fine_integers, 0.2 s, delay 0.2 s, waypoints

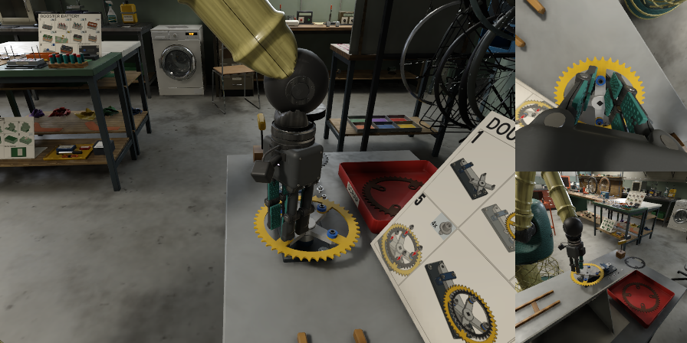R 481 -520 970, 0 0 -100, 40 92 0, 25. Base. Camera 75 -714 1312, 74 47 -48, 53 -85 0
48102,-51964,96998,6455,30732,-22,2504,0,0,0

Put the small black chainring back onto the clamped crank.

49034,-51592,97630,6446,30701,-33,3205,-1,7,-2
